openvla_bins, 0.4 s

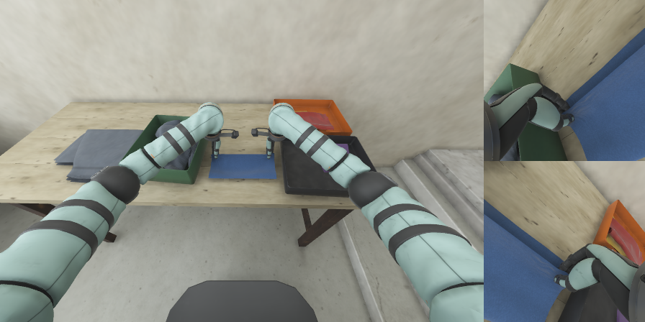R 109 -21 649, -5 87 49, 13 -48 87, 0, tips 14 34 104, 18 46 105, 3 47 105. L -103 -21 647, -5 87 48, 14 49 -86, 0, tips 13 -34 103, 17 -46 104, 3 -48 104. Base. Head 0 40. Camera 1322, 0 -64 -77

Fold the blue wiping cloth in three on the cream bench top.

128 125 139 120 130 131 0 128 128 128 128 128 128 128 128 128 129 126 140 119 125 125 0 128 128 128 128 128 128 128 128 128 128 128 128 128 128
